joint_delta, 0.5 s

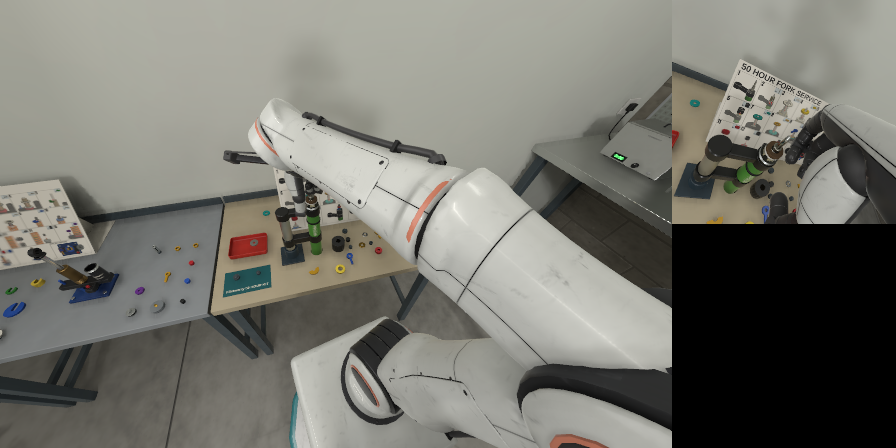R joints -14 -25 123 -48 67 37, 475 20 1099, -1 0 -100, 86 -52 0, 26, tips 23 33 155, 23 100 156, 9 62 106, -14 57 94, -30 55 85. Torso joints 455. Base. Head -23 48. Camera 13 126 1521, 62 -26 -74, -39 -92 0

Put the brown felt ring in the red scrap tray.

R639557441758355131500t500500500i500500500m500500500r500500500l500500500 B500500500
